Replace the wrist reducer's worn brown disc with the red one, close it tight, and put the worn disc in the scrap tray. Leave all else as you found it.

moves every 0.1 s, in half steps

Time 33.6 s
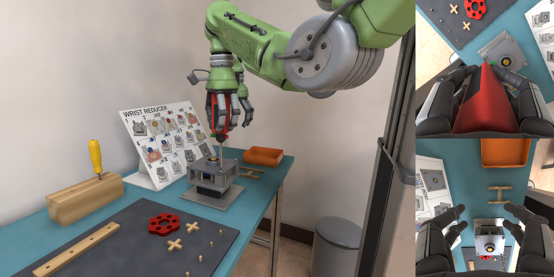C514 R526539462500600500586500449069t518457647i518543647m482543647r482457647e588502425 L509529397500600500464500593021t520519645i518481645m482485645r482517646e543492333

L500520496
hold
hold
hold
hold
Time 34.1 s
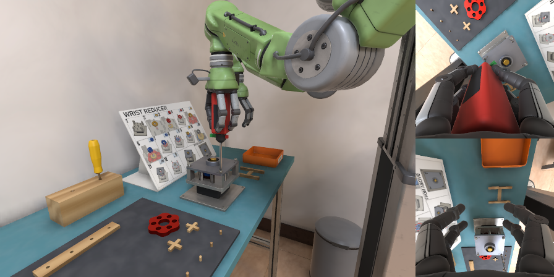C514 R526539462500600500586500449069t518457647i518543647m482543647r482457647e588502425 L509529397500600500464500593021t520519645i518482645m482485645r482517646e543492333

L501510498
L500500500
L497492501
L497486501
L497478501
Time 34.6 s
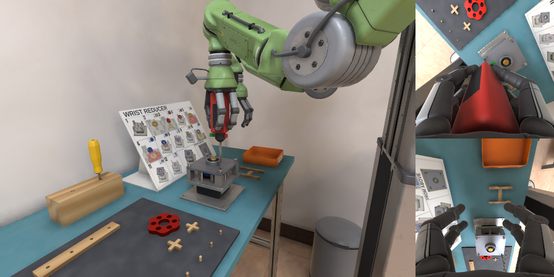C514 R525539462500600499586500449069t518457647i518543647m482543647r482457647e588502425 L508528397500600500464500593021t520519645i518482646m482485645r482517646e543491334

L495478502
Re500498500 L477484512e487498525
L457494525
L433498539
L421498547
